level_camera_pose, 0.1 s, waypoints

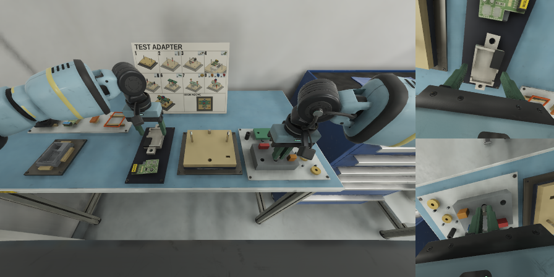R 232 382 250, 0 100 0, -100 0 0, 11. L -211 391 362, 0 100 0, -100 0 0, 75. Base. Head 0 50. Camera 1305, 0 77 64, 100 0 0
R558596313500600500400500500011 L447598341500600500400500500075 B500500500 E500500

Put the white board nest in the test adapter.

R554593312500600500400500500000 L447602341500600500400500500075 E500499
